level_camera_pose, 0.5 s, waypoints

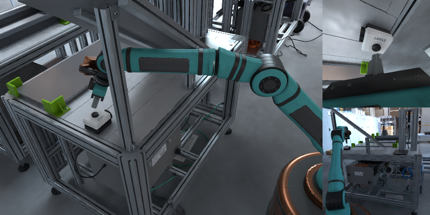R -303 693 889, -43 90 1, -1 0 -100, 0. Camera 1616, -3 63 78, 100 5 0
R424673472457590501499500400000

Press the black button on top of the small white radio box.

R423673472457590500499500400000
